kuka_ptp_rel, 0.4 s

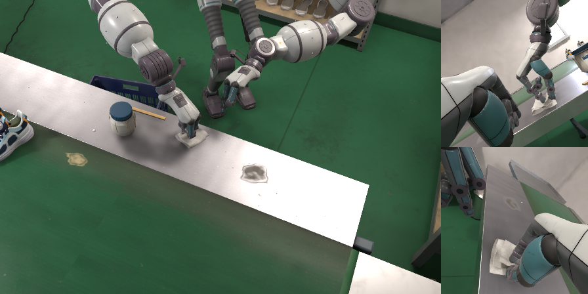R joints -32 105 55 95 96 -36 -2, 784 -508 827, 6 2 -100, 95 32 7, 2, tips 21 38 154, 25 67 156, 9 55 93. L joints 105 10 -85 95 1 -38 71, 762 -368 860, 45 -51 -73, -49 55 -68, 0, tips 30 -54 100, 26 -59 154, 8 -54 93. Torso joints 292. Camera 1678 -797 1997, -55 25 -80, 37 93 4

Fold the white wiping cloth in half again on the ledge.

R: PTP_REL {A1 0.01, A2 -0.01, A3 -0.04, A4 0.08, A5 -0.09, A6 0.03, A7 0.12}
R: GRIP(0.0)
R: SET_thumb({thumb_x -0.9, thumb_y 4.3, thumb_z 0.8})
R: SET_index({index_x -0.1, index_y -2.3, index_z -0.7})
